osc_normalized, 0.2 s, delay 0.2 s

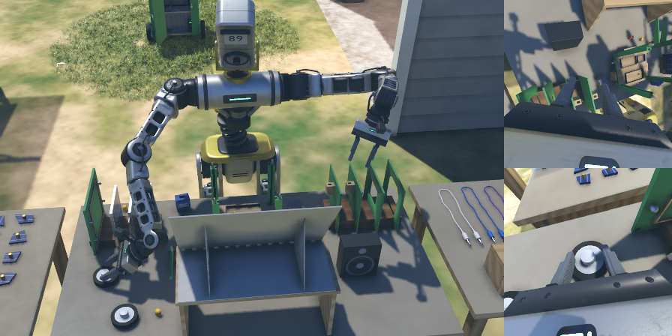R 538 -478 36, -2 -82 -57, -100 3 0, 50. L 442 343 328, 24 -35 -91, -45 -87 21, 45. Base. Camera 1755 -151 1334, -79 9 -61, 12 99 0

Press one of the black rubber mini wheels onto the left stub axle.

[0.000, -0.002, 0.000, 0.000, 0.000, 0.000, 0.76, 0.000, 0.000, 0.000, 0.000, 0.000, 0.000, 0.18, 0.000, 0.000, 0.000]
